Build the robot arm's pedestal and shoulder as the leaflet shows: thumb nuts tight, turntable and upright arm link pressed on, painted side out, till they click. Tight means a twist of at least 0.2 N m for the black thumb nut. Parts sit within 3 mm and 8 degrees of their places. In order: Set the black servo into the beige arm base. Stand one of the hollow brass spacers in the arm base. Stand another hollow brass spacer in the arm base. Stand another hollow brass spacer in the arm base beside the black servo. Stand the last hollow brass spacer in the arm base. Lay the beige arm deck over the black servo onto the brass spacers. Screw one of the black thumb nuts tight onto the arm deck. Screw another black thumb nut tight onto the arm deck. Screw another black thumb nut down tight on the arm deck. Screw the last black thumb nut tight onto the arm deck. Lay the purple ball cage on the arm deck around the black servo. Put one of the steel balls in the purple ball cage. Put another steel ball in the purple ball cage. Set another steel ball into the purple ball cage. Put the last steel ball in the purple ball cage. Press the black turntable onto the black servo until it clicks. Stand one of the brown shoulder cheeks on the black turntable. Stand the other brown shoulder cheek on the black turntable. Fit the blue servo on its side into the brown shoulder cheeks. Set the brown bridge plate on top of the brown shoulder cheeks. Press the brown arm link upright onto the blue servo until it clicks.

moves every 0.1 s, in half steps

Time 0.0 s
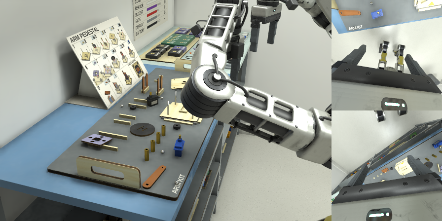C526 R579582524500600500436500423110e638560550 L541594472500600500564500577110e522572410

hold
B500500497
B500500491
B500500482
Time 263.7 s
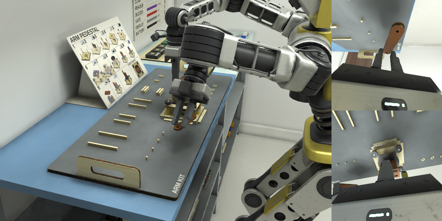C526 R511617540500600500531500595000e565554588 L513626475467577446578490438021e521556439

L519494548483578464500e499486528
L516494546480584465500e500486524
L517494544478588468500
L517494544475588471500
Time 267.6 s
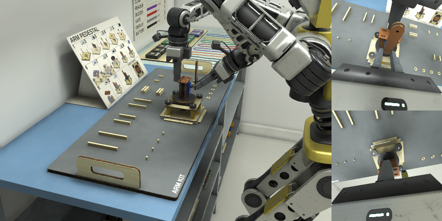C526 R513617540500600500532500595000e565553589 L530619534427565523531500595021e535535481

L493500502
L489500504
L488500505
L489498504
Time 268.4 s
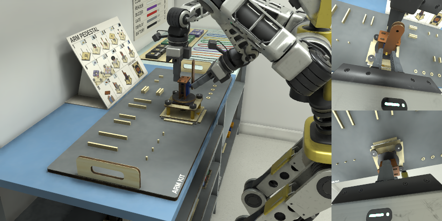C526 R512617540500600500532500595000e565553589 L527619535428565523531501595021e534536480

hold
R503500500
L493500502
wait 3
L496500502
R501500498 L497502500
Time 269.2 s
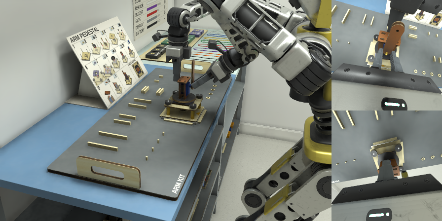C526 R512617540499600500532500595000e565553589 L527619535427565523531501595021e534535480

R500500500 L500502500
R499500502 L503504500
R496500502 L504504498
L504504498
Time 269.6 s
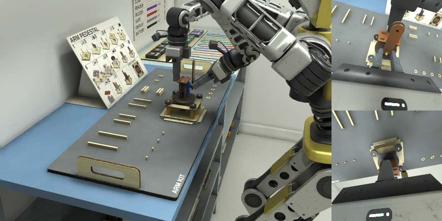C526 R512617540500600500531500595000e565553589 L528619535427564523531501595021e534536481

R497502500
hold
R499500502
L501502498
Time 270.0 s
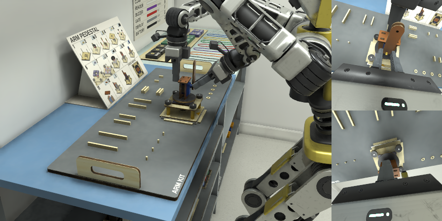C526 R512617540500600500531500595000e565554589 L528620535427564523531501595021e534536481

hold
hold
L500502500500500497515
hold
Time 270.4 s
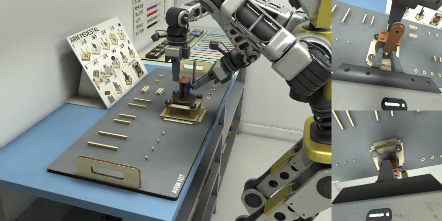C526 R512617540500600500531500595000e565554589 L528620535427564524531501595022e534536481

L500500500500500500500
hold
hold
hold
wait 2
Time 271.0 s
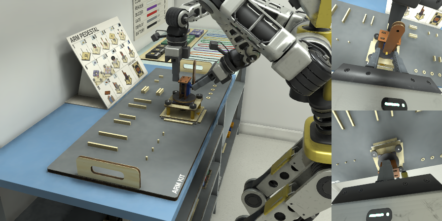C526 R512617540500600500531500595000e565554589 L528620535427564524531501595036e534536481

R490500502 L508492497
R482498511500500500514 L518484494
R487490531500500500509 L523478491
R500482552500500500531 L526474488498500499500
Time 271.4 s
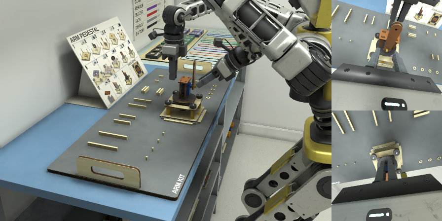C526 R509617543500600500531500595008e565554589 L531617534427564524531501595036e536534480

R512474574e532482549 L520468477497500492500
R525470585500500500534e544478559 L510466461495500485500
R532468588 L499470441491500474500
R535472588500500500506 L492474427489500464500
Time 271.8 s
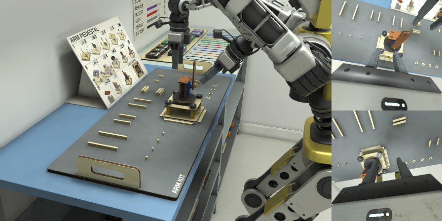C526 R515610563500600500532501595060e573550601 L533609524437575520531501595036e535530465

R536478587 L483480419487500460500
R536482581 L480486416487500460500e498528356
R527488560 L477494422489498464500
R518492537 L478500434489500470500
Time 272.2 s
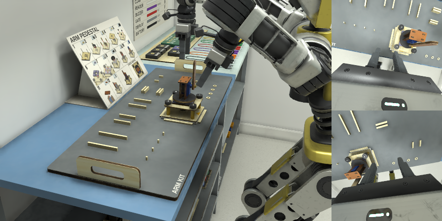C526 R521606578499600499531501595060e584550612 L529607507461591513531500595036e534535435

R508498518 L481508452491500479500
L485510471495500490500
L491506487
hold
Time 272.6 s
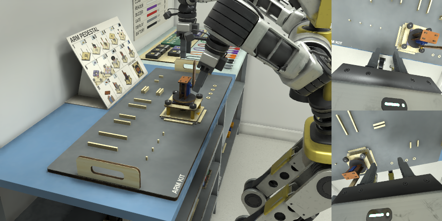C526 R522606579500600500532500595060e586550614 L527608501467594511532500595036e534541426

hold
hold
hold
hold
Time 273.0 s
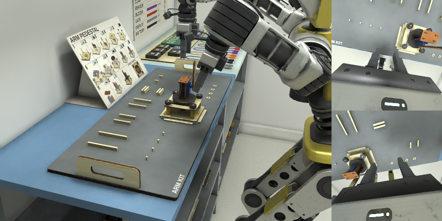C526 R522606579500600500532500595060e585550614 L527608501467594510532501595036e534541426

hold
hold
hold
hold
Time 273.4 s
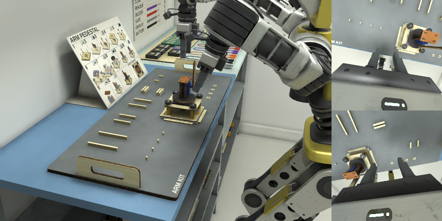C526 R522606579500600500532500595060e585550614 L527608501467594510532501595036e534541426

done
